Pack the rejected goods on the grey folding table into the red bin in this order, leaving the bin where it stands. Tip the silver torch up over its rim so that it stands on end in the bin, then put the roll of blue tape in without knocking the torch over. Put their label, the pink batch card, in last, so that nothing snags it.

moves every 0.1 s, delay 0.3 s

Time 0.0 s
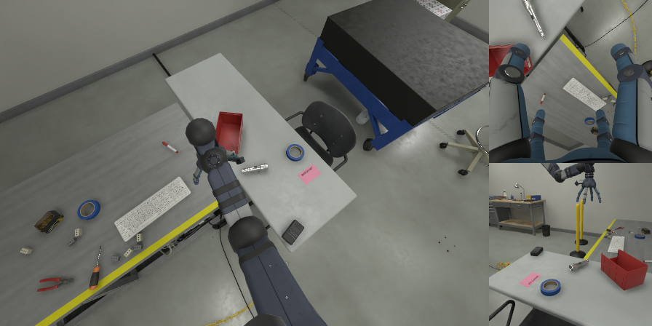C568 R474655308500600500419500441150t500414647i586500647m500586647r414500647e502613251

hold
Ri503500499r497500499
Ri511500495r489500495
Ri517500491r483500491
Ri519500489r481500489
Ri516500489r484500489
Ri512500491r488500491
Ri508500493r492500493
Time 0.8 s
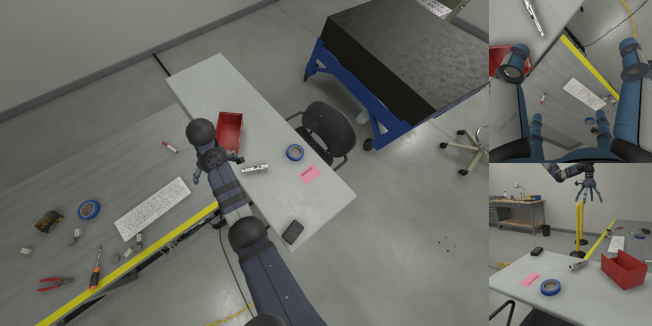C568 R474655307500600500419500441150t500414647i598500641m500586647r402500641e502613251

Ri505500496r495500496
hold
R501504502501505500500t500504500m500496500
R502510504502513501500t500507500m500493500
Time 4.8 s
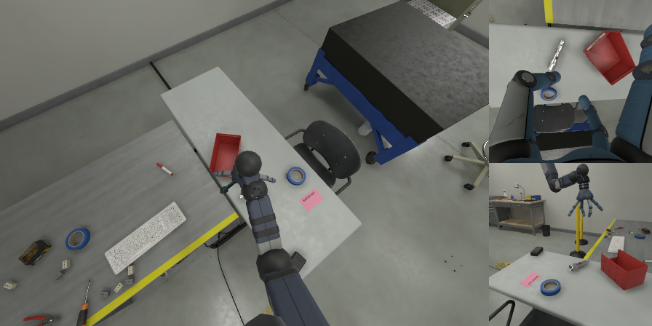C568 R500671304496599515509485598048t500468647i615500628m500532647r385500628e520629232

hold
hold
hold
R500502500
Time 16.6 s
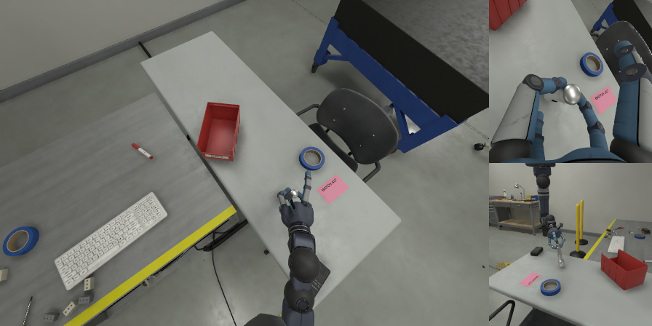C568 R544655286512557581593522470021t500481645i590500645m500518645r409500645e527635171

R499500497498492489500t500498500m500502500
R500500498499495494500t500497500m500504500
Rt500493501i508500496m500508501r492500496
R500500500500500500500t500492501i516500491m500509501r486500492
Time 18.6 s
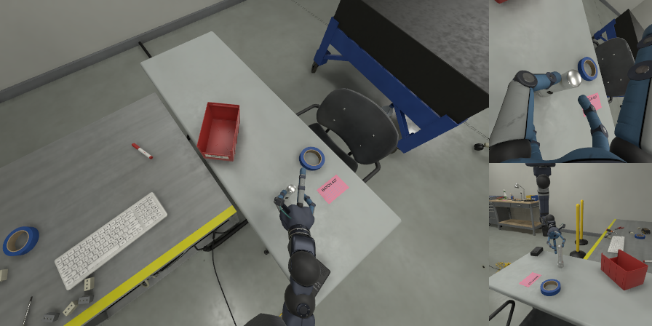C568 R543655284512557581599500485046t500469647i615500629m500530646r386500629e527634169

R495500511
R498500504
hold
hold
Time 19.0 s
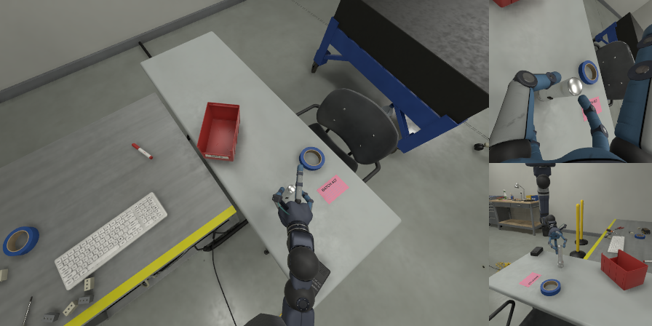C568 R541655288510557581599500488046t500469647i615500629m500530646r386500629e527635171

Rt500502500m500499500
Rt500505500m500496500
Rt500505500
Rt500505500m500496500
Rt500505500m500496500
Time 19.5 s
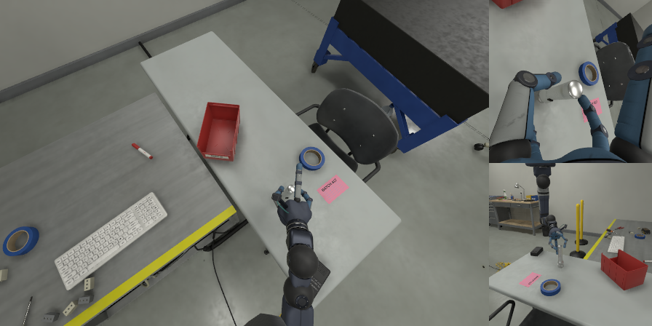C568 R541655288510557581599500488044t500470647i615500629m500530646r386500629e528635172

Rt500505500m500496500
Rt500505500m500496500
Rt500505500m500496500
Rt500505500m500496500
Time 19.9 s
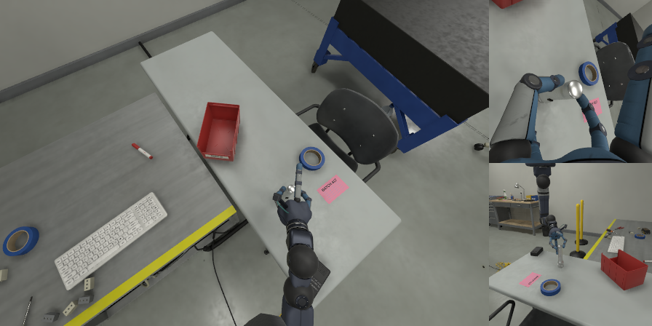C568 R541655288510557581599500488032t500477647i615500629m500525646r386500629e528635172

Rt500504498m500495498
Rt500510494i497500502m500484492r504500504
Rt500517490i494500505m500475486r506500505
Rt500518490i494500505m500474485r506500505
Rt500518490i494500505m500474485r506500505
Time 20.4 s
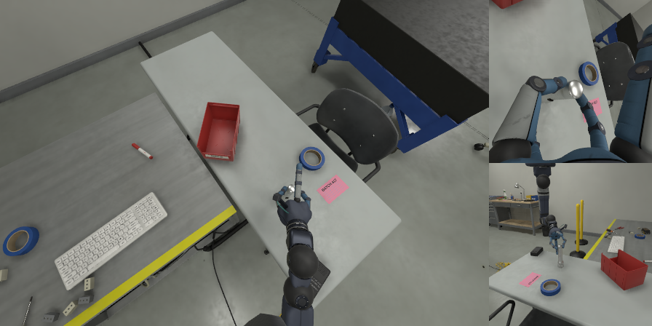C568 R541655288510557581599500488026t500481647i615500629m500523647r386500629e528635172

Ri494500505m500474486r506500505
Ri493500505r507500505
Ri493500505
R499498500
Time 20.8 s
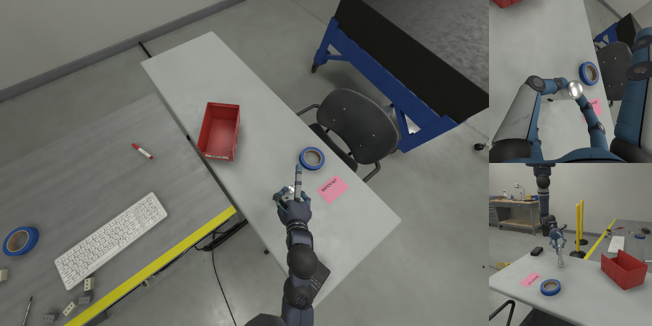C568 R541655288510557581599500488023t500482646i608500635m500521645r392500635e528635172

R499488500i497500502r504500502
R498477503500499500500i499500500m501475486r504500503
R492470513500496500500r505500503
R484469525500494500500i499500500r503500502
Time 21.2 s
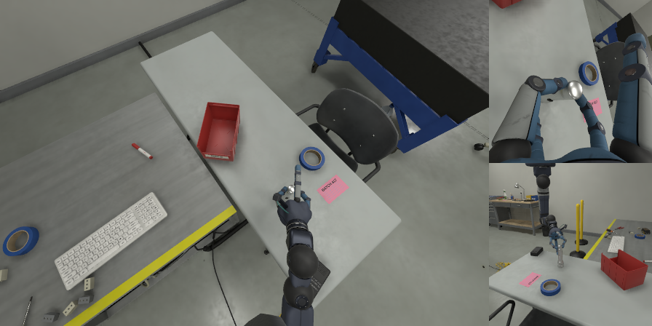C568 R541655288510557581599500488023t500482646i601500640m499521645r399500640e528635172

R477475536500492500500i496500502m502475486r500500499
R472482541500491500500i494500503r500500499
R469485543500491500500r501500500
R469484542500492500500i495500502r505500502
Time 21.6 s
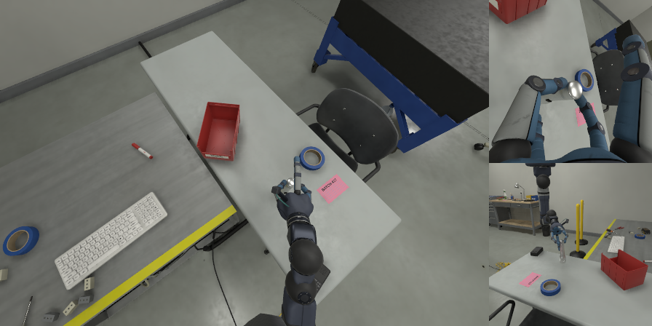C568 R538644293506557582600500492023t500482646i599500641m499521645r404500643e529638182

R471483541499493500500
R472482539499494500500i497500501m502475486r505500502
R473480539499495500500
R473478540499495500500
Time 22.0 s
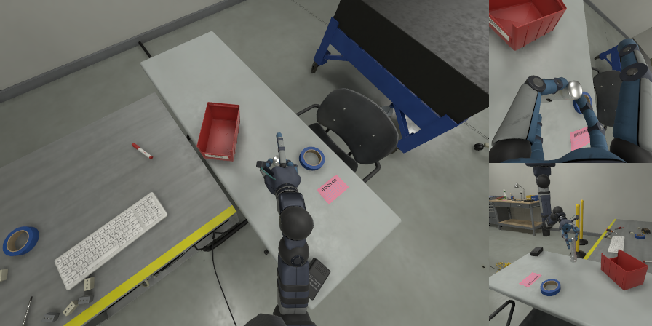C568 R525637311496557582600500504023t500482646i593500644m499521645r405500643e530638204

R473477541500496500500
R472477541500496500500
R471479541500496500500
R470482542500496500500
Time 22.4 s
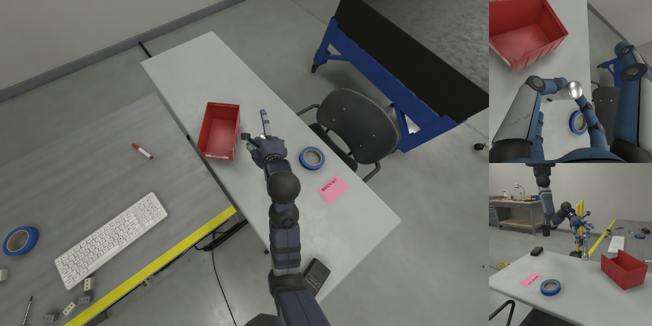C568 R514629328490559580599500513023t500482646i590500645m499521645r410500645e527633225

R468486542500496500500
R467489542500496500500
R467493542501496500500
R467496541502496500500
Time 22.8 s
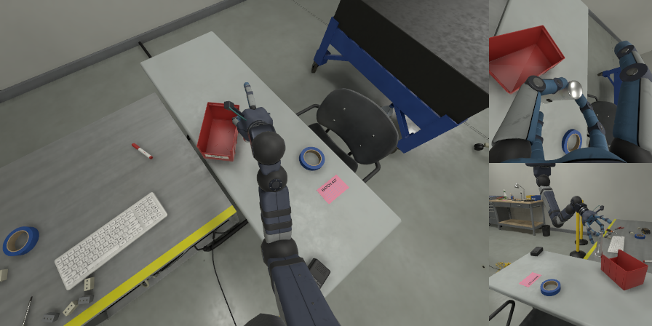C568 R502620345485559579598500519023t500482646i590500645m499521645r410500645e522624244

R467500540502496501500
R466502539502496501500
R472504532
R479503524501498500500
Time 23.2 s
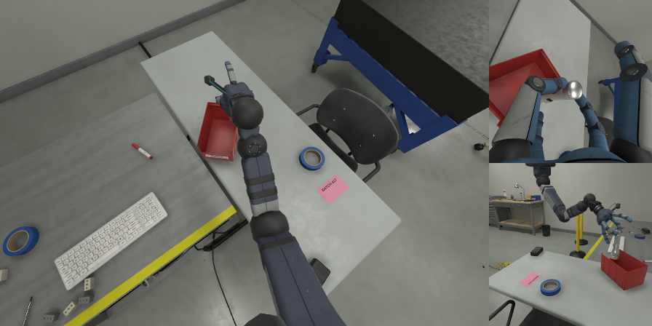C568 R487617363480559578597500525023t500482646i590500645m499521645r410500645e514611257

R489503513
hold
hold
hold
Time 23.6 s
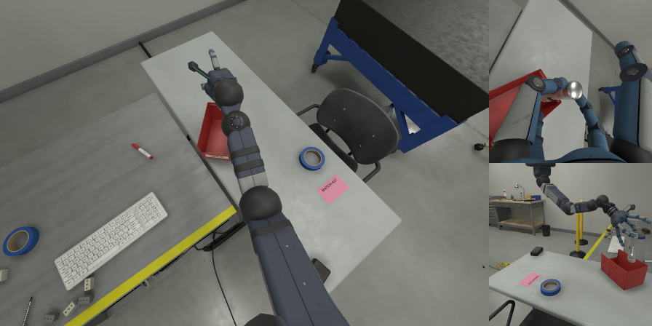C568 R475618377477558578596500529023t500482646i590500645m499521645r410500645e508597266

Rm503475486
R500503501e501504500
R500509501e501510500
R500516500e501518500
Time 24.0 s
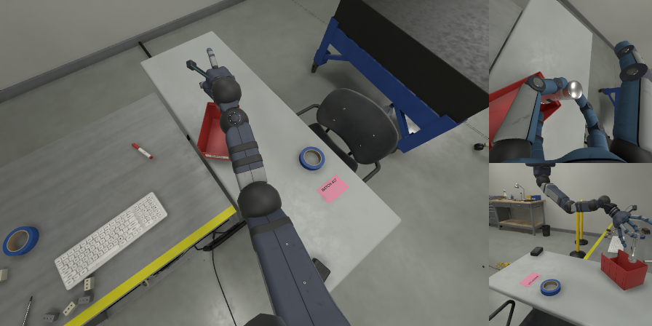C568 R474619378476558578596500529023t500482646i590500645m499521645r410500645e508596266

R500522500e501523499
R500528500e501525499
R500528500e501525499
R500524500e501524499
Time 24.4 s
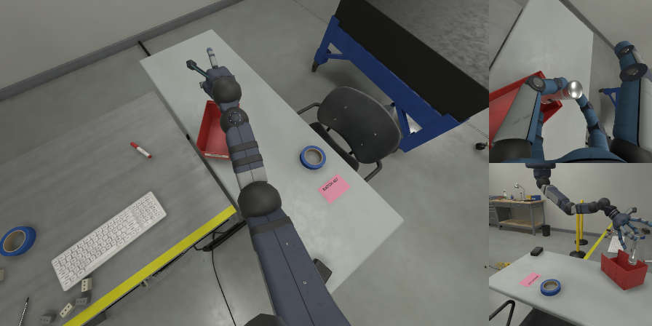C568 R474618378476558578596500529023t500482646i590500645m501521645r410500645e508596267

R500522500e501523500
R500521500e501523500
R500522500e501523500
R500520500e501523500
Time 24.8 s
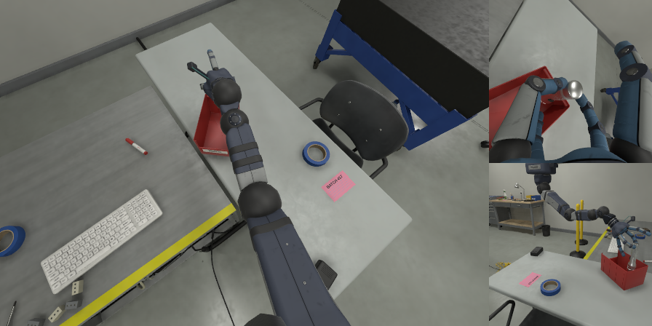C568 R474620378476558578596500529023t500482646i590500645m501521645r410500645e508596266

R500515500e500521501
R500507500
hold
Rm501475486
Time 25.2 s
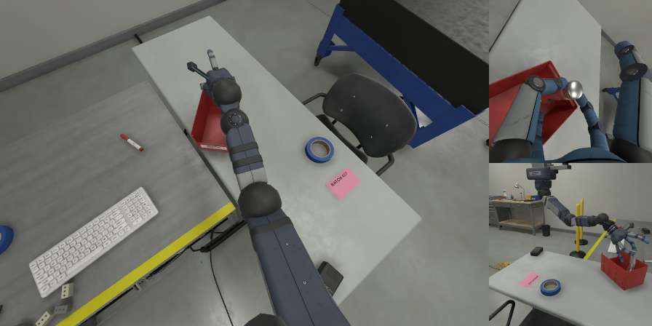C568 R474620378476558578596500529023t500482646i590500645m501521645r410500645e508596266

hold
hold
R500509500502500501500
R500517500504500501500
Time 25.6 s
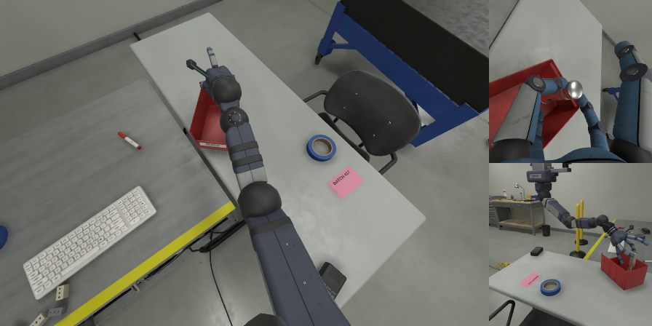C568 R474618378476558578596500529023t500482646i590500645m501521645r410500645e508596266

R501519499504500501500
R501512500503500501500
R501509501503500501500
R500508500
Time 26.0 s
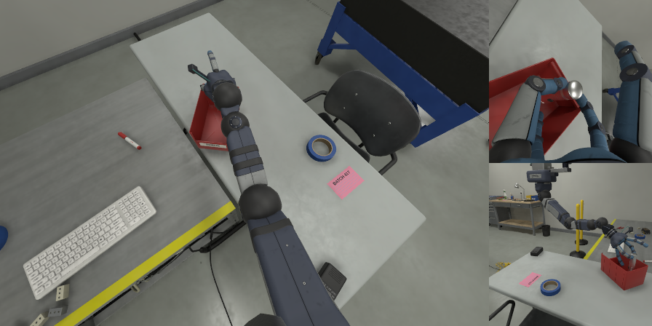C568 R474622378476556580596500529023t500482646i590500645m500521645r410500645e509598265

R500506499
R500502500501500500500
hold
hold
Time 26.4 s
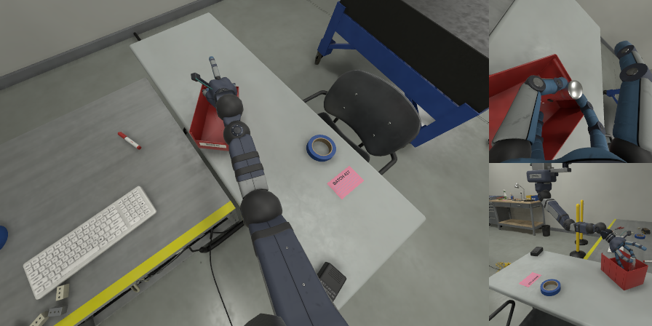C568 R474627378475552582596500529023t500482646i590500645m500521645r410500645e509601263

Rt500514493m501481491
Rt500505498m500493498
Rt500499500m500501500
hold
Rt500499499m500500499
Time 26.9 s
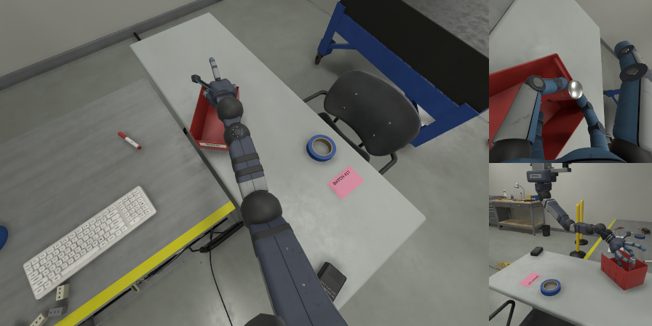C568 R474627378475551582596500529023t500482646i590500645m500521646r410500645e509602263

Rm500500499
Rt500498500m500502500
Rt500491500i508500496m500507500r492500496
Rt500488500i514500493m500511500r487500493
Rt500490500i514500492r486500492
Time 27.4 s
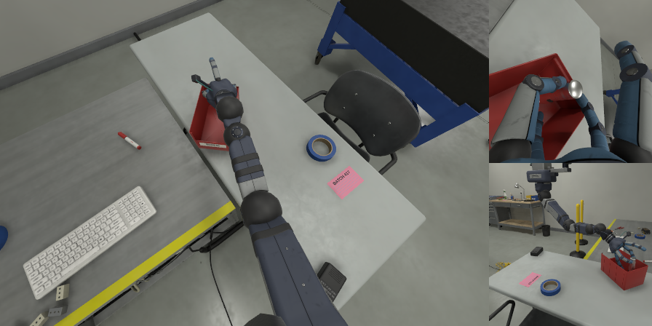C568 R474627378475551582596500529028t500479646i590500645m500523646r410500645e509602263

Ri513500491m500505501r487500492
Ri512500491r490500493
Rr491500493
hold
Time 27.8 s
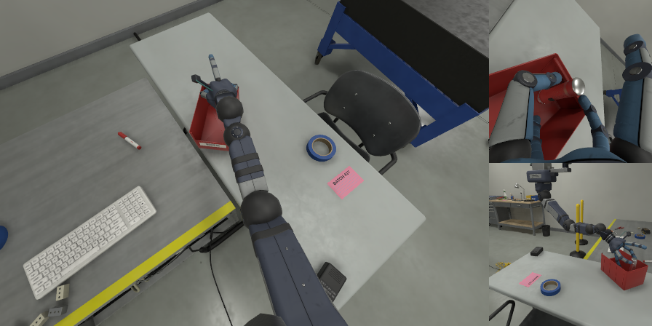C568 R474627378475551582596500529048t500468646i602500639m500532646r399500639e509602263

Ri502500498
hold
Ri501500499r499500499
R500498500t500498501m500502500
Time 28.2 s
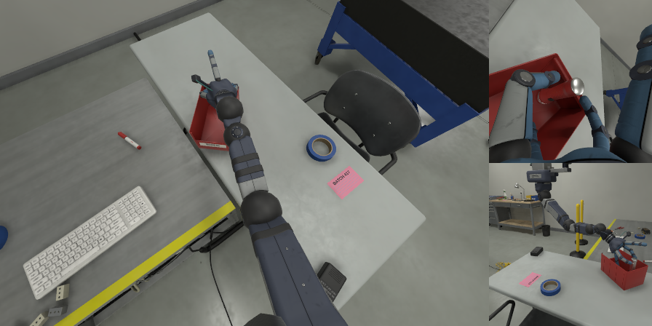C568 R474627378475551582596500529051t500467646i613500630m500534647r387500631e509602263

R500489500t500494501m500505500
R500478500t500491500m500509500
R503466498498501501500t500490500m500511500
R509461494495503503500t500489500m500511500
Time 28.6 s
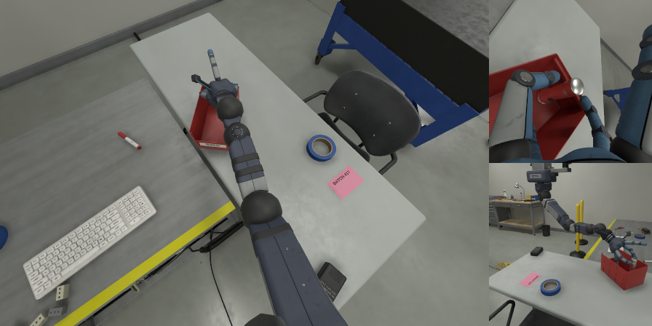C568 R474627378475551582596500529053t500465647i614500629m500535647r386500629e509602263

R523465484488509506500t500489500m500511500
R537474475483514509500
R546490473483516509500
R552504477484517507500
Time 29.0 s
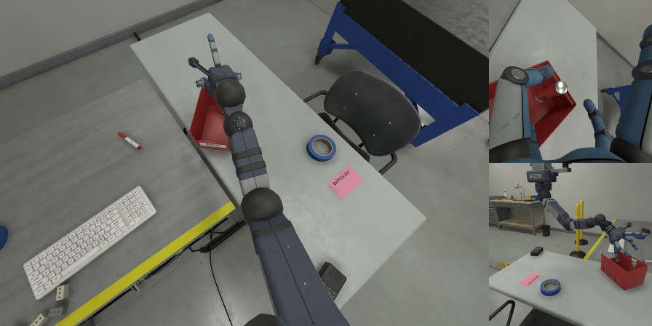C568 R477613376476555580597504526078t500452647i614500629m500547647r386500629e510600264

R554514480486516506500
R554518482488515505500
R555522483489515504500
R555523485490516504500
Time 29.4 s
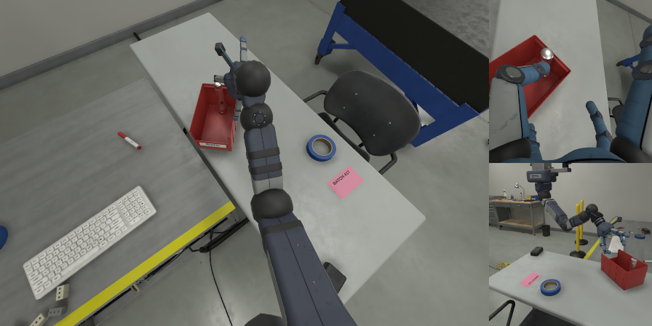C568 R497610365486570570598519500090t500447647i614500629m500552647r386500629e515600265

R554524485491516504500
R552524484492515504500
R551524483492516504500
R551523483491517505500
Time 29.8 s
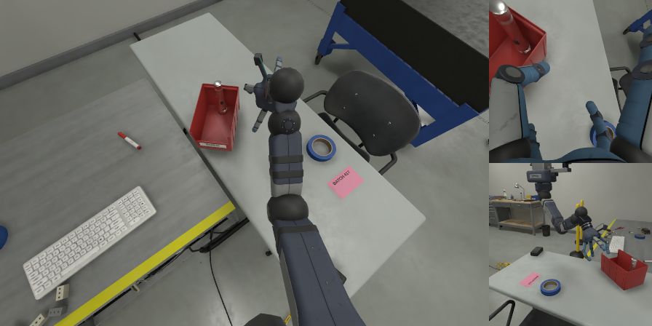C568 R520619358496579561594524475090t500447647i614500629m500552647r386500629e525604264

R551523483491517505500
R551523482492518505500
R551523480492519505500
R550523479492519505500
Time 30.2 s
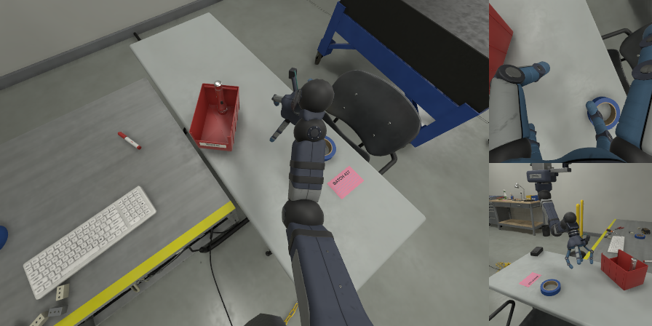C568 R542629351503586551583526451090t500447647i614500629m500552647r386500629e534608261

R549522479493519506500
R546521479493519506500
R537517482494516505500
R526512487496512503500
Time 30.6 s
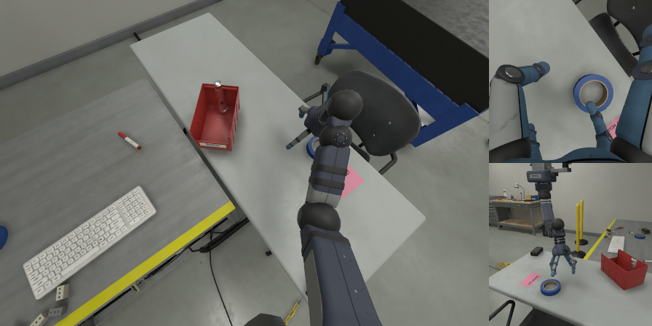C568 R564639343509592539564524427090t500447647i614500629m500552647r386500629e543609259

R513506493498507501500
hold
hold
hold
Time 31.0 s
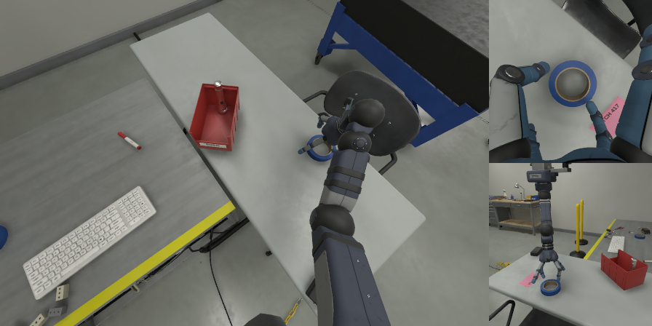C568 R578646336510595530546522414090t500447647i614500629m500552647r386500629e551608258

Rm500501500
Rt500495501i496500503m500505501r504500503
Rt500485503i487500510m500516502r513500510
Rt500476501i478500514m500526501r522500514
Rt500474499i477500514m500527499r523500514
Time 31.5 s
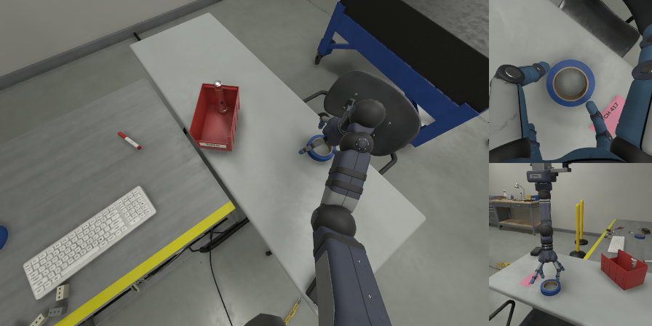C568 R578646336510595529545522413090t500447647i614500629m500552647r386500629e551608257

Rt500484498i483500509r517500509
Rt500491498m500508498r509500504
Rt500497499
Rt500499499
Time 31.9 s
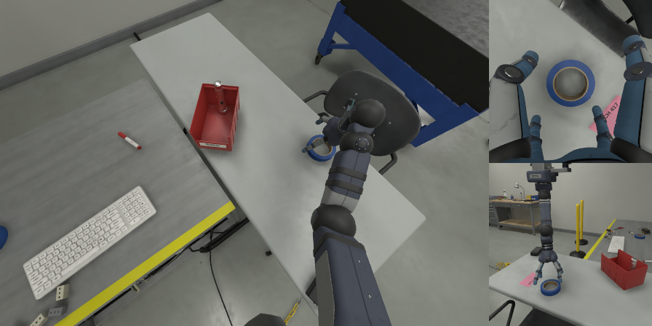C568 R578646336510595529545522413140t500422649i595500642m500578649r405500642e551608257

R500502500499500501500t500503500i498500500m500499500r502500500
R500512500494500503500t500506500i494500500m500495500r505500500
R501523500488500504500t500509500i492500500m500492500r508500500
R501528499487500504500t500504500i496500500m500496500r505500500
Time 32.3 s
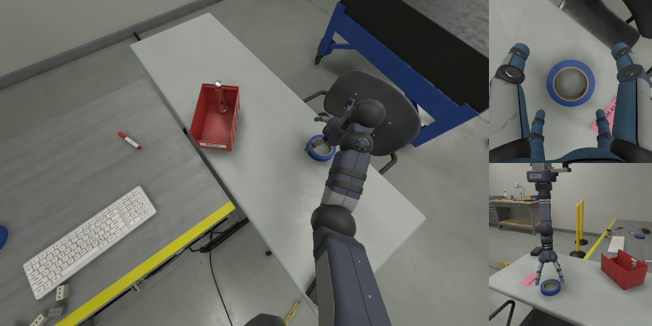C568 R578646336510595529545522413150t500414647i586500647m500585647r414500647e551608257

R501527499490500503500t500502500i496500500m500497500r504500500
R500522499494500502500t500501500i496500500m500497500r503500500
R500516500497500501500t500502500
Rt500499500i499500500m499500500r501500500
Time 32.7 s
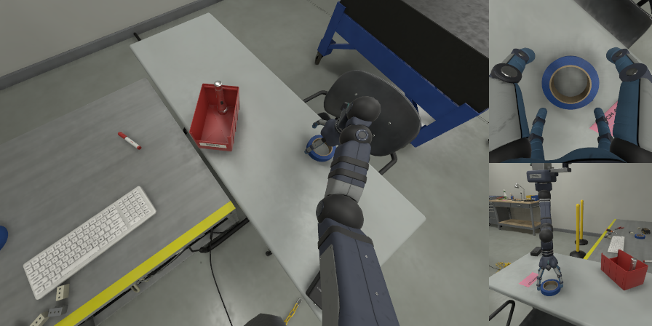C568 R578654335506599516544512411140t500422647i579500647m500578647r422500647e553602262

Rt500507502i488500502m500489502r513500502
R499501500t500517502i475500502m500474502r526500502
Rt500524501i466500500m500465500r534500500
Rt500494498i508500498m500507498r493500498
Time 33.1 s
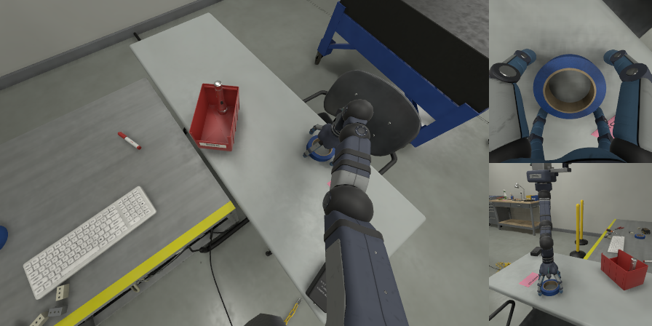C568 R578661335503599510544507411137t500423647i575500647m500576647r425500647e555596265

R500501501t500488498i507501498m500507498r495501498
R500500501t500497499i496501499m500496499r506501499e496500502
Rt500514500i478500498m500477498r522500498e496500501
R499499500500500500500t500523499i468500496m500468496r531500496
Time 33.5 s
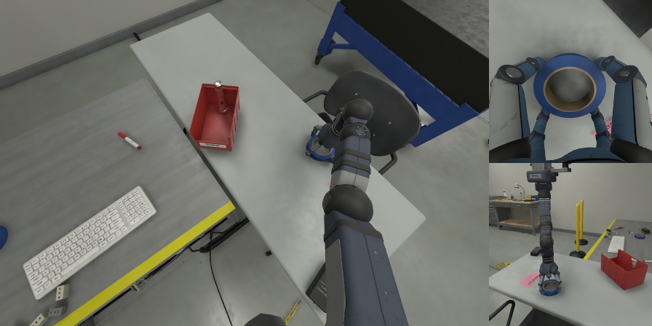C568 R578661335503599510544507411107t500437649i560499649m500560649r439499649e555596265

Rt500518499i472501496
Rt500515499r528501496
hold
hold
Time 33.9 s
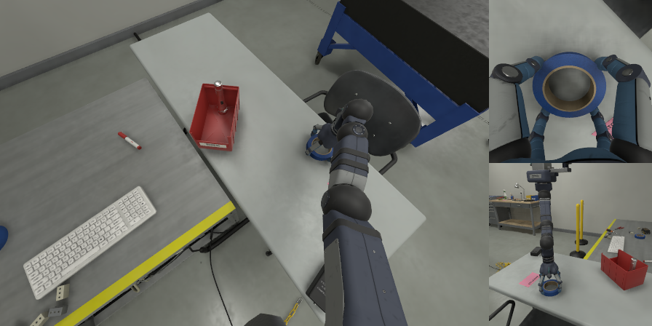C568 R578661335503599510544507411104t500437648i560498647m500557647r441499647e554596266

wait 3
R500489500504500499500
R498478500508500497500
R486471500511499497500
R474469503511498497500
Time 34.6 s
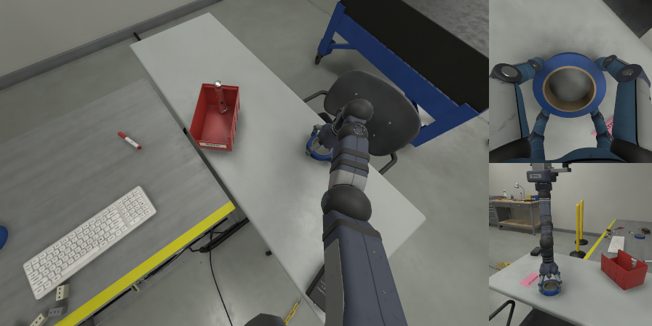C568 R578661335503599510544507411103t500438647i560499647m500557647r441499647e554596266

R457473506508497499500
R448480508504496500500
R443483509503495501500
R443482510502495502500i473503496r528502496
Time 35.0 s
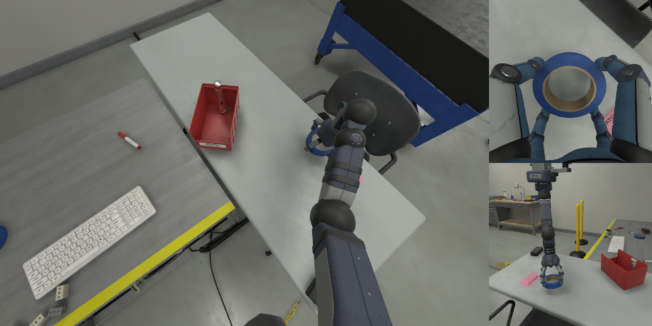C568 R573650336507597524546518413103t500438647i560499647m500557647r441499647e549607259

R445480510503495502500
R446477511503495502500
R446476510503495502500
R446474511503494503500
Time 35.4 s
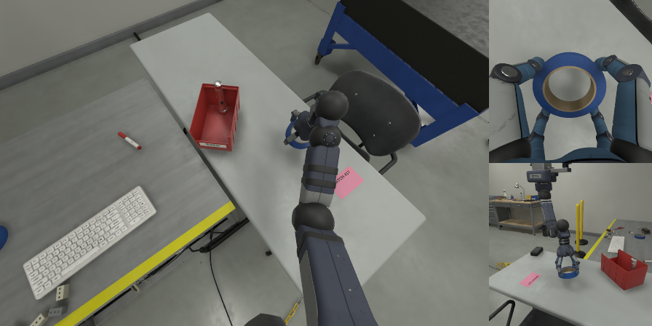C568 R550641339505595530551523417103t500438647i560499647m500557647r441499647e539609260

R447475511503494503500
R448475511503495502500
R447477511504496503500
R445480511504496504500
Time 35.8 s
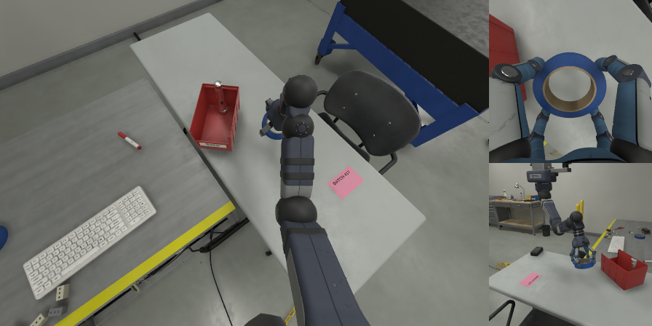C568 R526631343499594534557529423103t500438647i560499647m500557647r441500647e528605263

R444485511504496504500
R443489512505497504500
R444495511505498505500
R446501510505498506500
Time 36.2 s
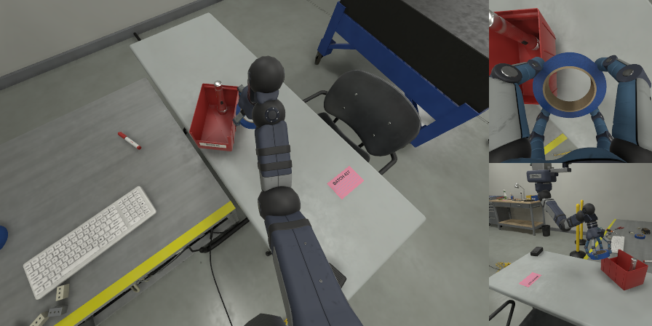C568 R503622348493592539560535428103t500438647i560499647m500557647r441500647e518599267

R457504508504499505500
R470505505503500504500
R485503503
R494501501
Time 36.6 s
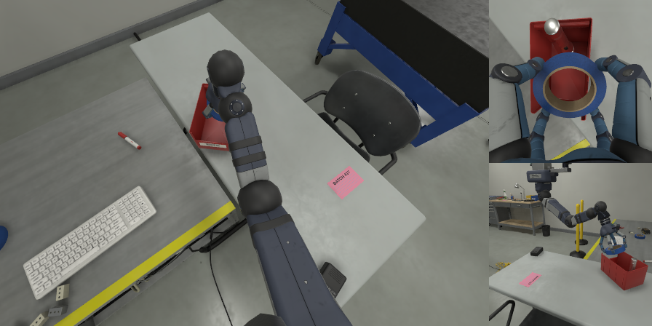C568 R479619352485589544560543433103t500438647i560499647m500557647r441500647e507593268

R500500501501500500500
hold
hold
R499511501495500498500
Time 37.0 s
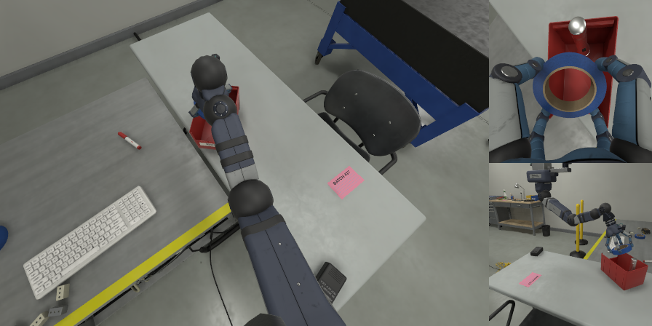C568 R471621354482587546558547434103t500438647i560499647m500557647r441500647e503592267

R498523501490500496500m500474496r528503496
R499530500491500497500
R500533499
R500536498499500499500
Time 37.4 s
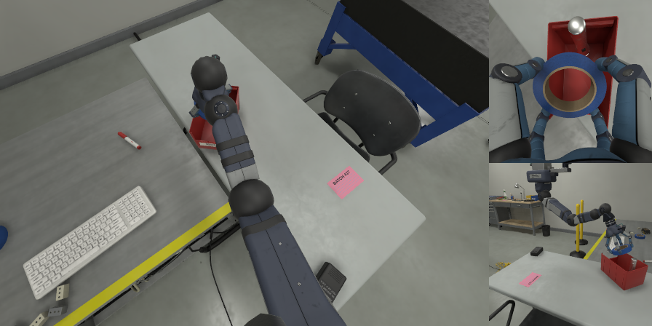C568 R471623354483588544559545433103t500438647i560499647m500557647r441500647e503591268

R500536500
R500534501500500500500
R501534500
R501528500
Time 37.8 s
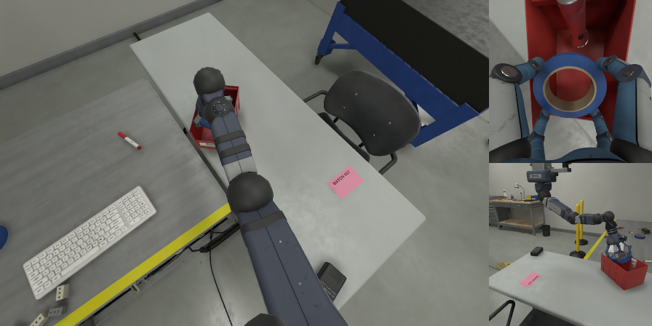C568 R471637354486592537560537429103t500438647i560499647m500557647r441500647e502588269

R500521500
R500515501
R500512500
Ri473504497
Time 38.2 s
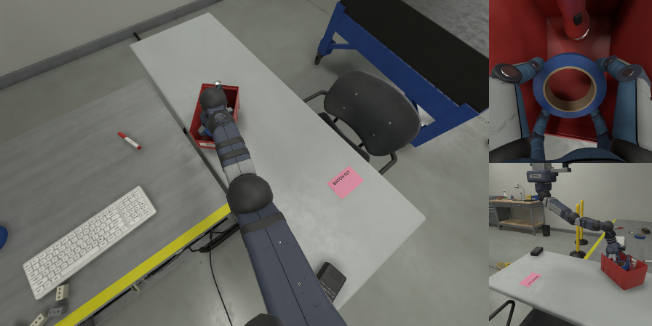C568 R471651354486592536560537429103t500438647i560499647m500557647r441500647e503589268

R500501500
hold
hold
R500500500t500507500i486502499m500486499r514501499
